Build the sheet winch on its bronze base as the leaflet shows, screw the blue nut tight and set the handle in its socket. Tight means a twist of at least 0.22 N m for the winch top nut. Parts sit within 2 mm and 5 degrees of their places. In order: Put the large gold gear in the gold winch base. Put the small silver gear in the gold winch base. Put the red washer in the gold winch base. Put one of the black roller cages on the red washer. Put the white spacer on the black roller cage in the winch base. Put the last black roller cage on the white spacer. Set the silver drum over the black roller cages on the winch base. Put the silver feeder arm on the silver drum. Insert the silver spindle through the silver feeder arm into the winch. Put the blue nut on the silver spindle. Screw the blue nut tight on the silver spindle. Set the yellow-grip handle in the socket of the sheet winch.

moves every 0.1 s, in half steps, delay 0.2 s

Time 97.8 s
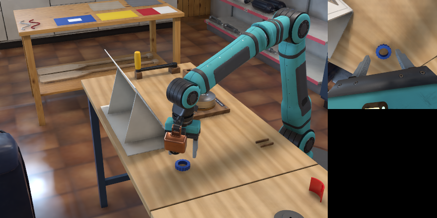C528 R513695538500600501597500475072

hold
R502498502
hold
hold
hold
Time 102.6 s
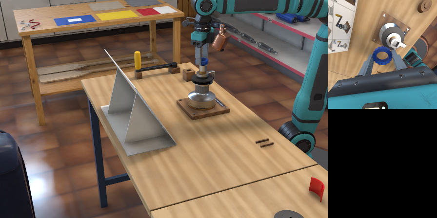C528 R537647638500600499547501588051

R503518514
hold
hold
hold
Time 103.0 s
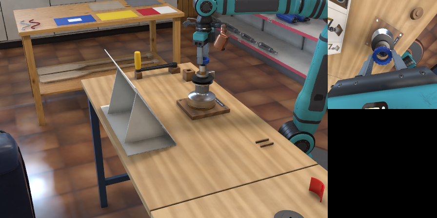C528 R538651645500600500545500589051

hold
hold
R502500498
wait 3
R502504502
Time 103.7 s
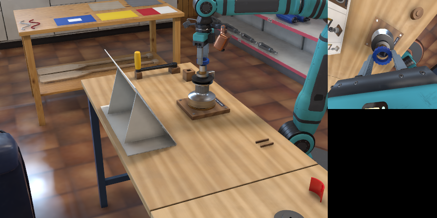C528 R538651644500600500545500589051

R505512503
R505516503
R504516501
R502516500
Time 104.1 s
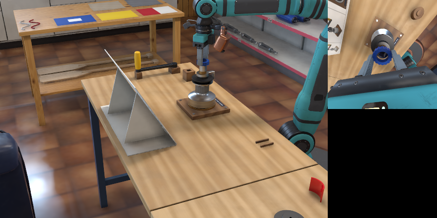C528 R538653645500600500545500589051

R502514500
R502510500
hold
hold
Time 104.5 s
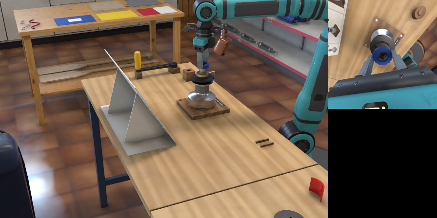C528 R538656645500600500545500589051

hold
R502504500
R502512500
R502518500
R502518502
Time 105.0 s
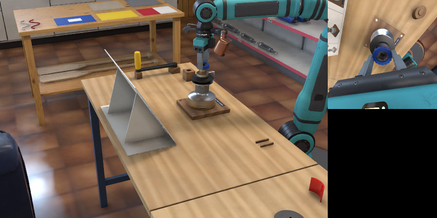C528 R538657645500600500545500589051

R502514502
R502512500
R502508500
hold
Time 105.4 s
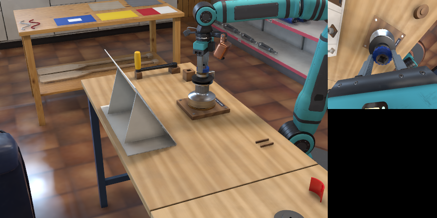C528 R538661645500600500545500589051

hold
R502500500500524500500
R502500500500554500500
R502498500500588500500
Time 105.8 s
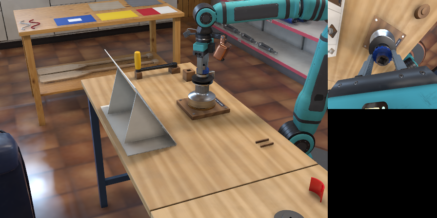C528 R538661645500600500545500589051

R502498500500612500500
R502498500500624500500
R502498500500628500500
R502498500500628500500
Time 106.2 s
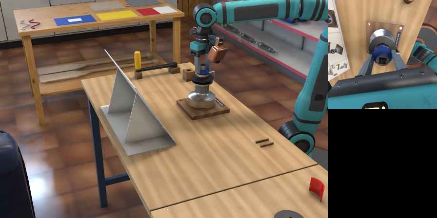C528 R538661645500600500582500557051

R502498500500628500500
R502498500500628500500
R502498500500628500500
R502498500500628500500
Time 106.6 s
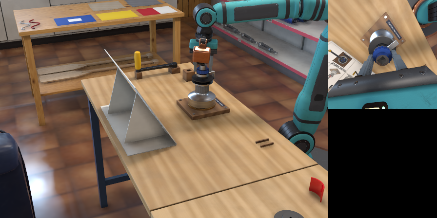C528 R538662645500600500598500478051

R502498500500628500500
R502498500500628500500
R502498500500628500500
R502498500500628500500
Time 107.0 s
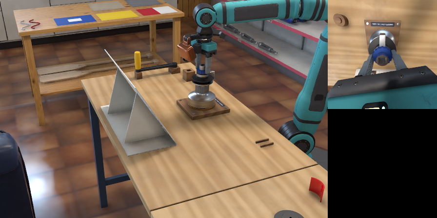C528 R539662645500600500549500413051

R502498500500628500500
R502498502500628500500
R502498502500628500500
R502498502500628500500
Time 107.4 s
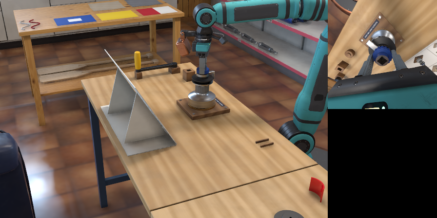C528 R539662644500600500469500405051

R502498502500628500500
R502498502500628500500
R502498502500628500500
R502498502500628500500
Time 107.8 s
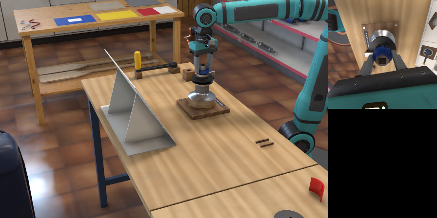C528 R539662644500600500405500469051

R502496502500628500500
R502496502500628500500
R502496502500624500500
R502496502500606500500
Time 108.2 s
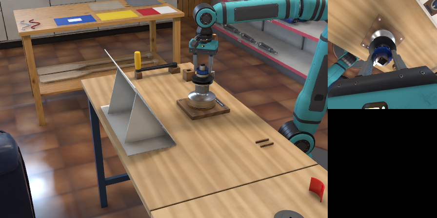C528 R538662644500600500409500540051

R502496502500584500500
R502496502500550500500
hold
hold
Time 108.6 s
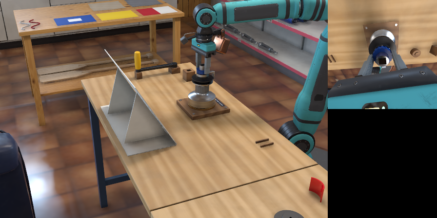C528 R538662644500600500457500590051

hold
R502496502500500500514
R502496502500500500512
hold
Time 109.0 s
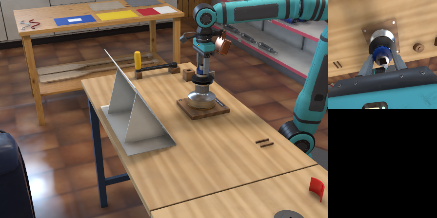C528 R538662644500600500466500594051

hold
R502498500500494500500
R502498500500474500500
R502498500500450500500
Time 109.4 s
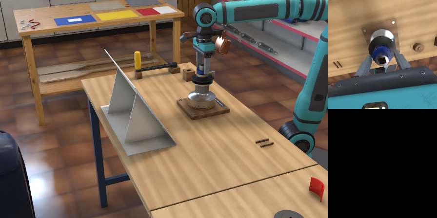C528 R538661645500600500466500594063

R502498500500420500500
R502498500500396500500
R502498500500384500500
R502498500500380500500
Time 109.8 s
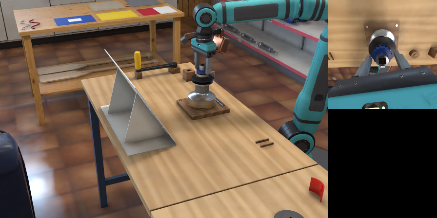C528 R538661645500600500441500581063

R502498502500380502500
R502498502500380502500
R504498501500380502500
R502498500500380500500
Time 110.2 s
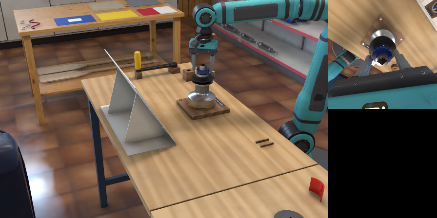C528 R538662645500600500401500517063

R502498500500380500500
R502498500500380500500
R502498500500380500500
R502498500500380500500
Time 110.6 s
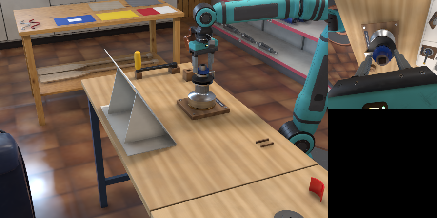C528 R538662645500600500424500435063

R502498500500380500500
R502498502498380500500
R502498502498380500500
R502498502498380500500
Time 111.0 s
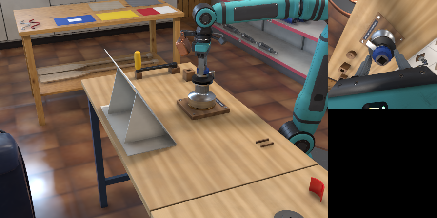C528 R538662645501600500483501401063

R502498500500378502500
R502498500500378500500
R502498500500380500500
R502498500500380500500
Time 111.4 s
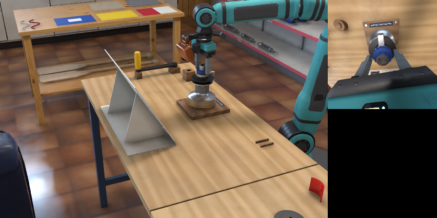C528 R538662645500600500558500418063

R502498500500380500500
R502498500500384500500
R502498502500400500500
R502498502500422500500
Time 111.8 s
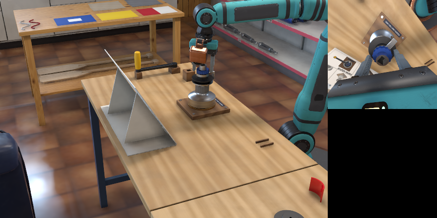C528 R539662645500600500599500483063

R502498500500454498500
hold
R500498500500496500500
hold
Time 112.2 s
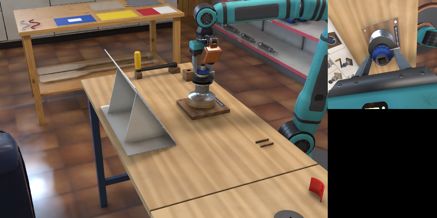C528 R539662645500600500593500536063

R504498501500500500460
R502498500500500500460
R502498500500500500460
R502498500500500500490
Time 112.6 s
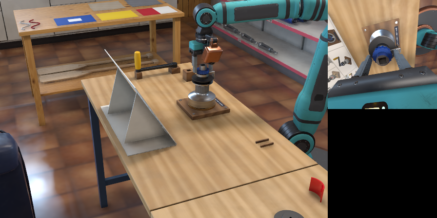C528 R538662645500600500593500538054

R502498500500500500490
R502498500500500500490
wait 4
R502498500500524500500
R502498500500552500500
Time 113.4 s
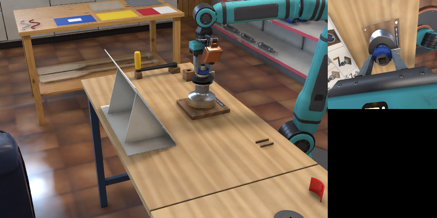C528 R538662645500600500593500538051

R502498500500584500500
R502498500500604500500
R502498500500616500500
R502498500500620500500
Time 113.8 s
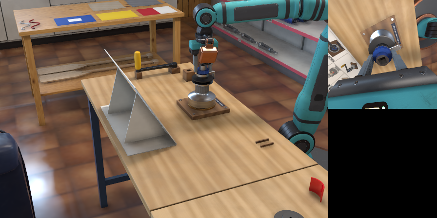C528 R538662645500600500599500510051

R502498500500620500500
R502498500500620502500
R502498500500620502500
R502498500500620500500
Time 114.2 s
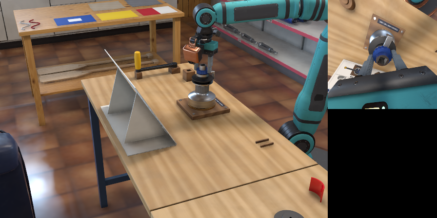C528 R539662645500600500572500431051

R502498500500620500500
R502498500500620500500
R502498500500622500500
R502498502500622500500
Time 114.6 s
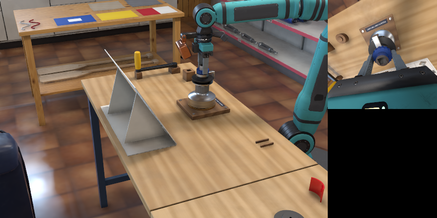C528 R539662645500600500513500401051

R502498502500620500500
R502498502502620500500
R502498502502620500500
R502498502500620500500
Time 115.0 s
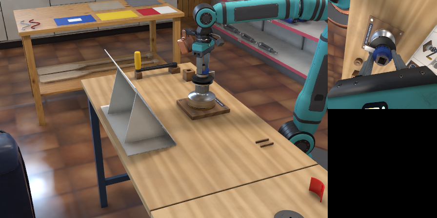C528 R539662644500600500431500427051

R502498502500620500500
R502498502502620500500
R502498502502620500500
R502498502500620500500
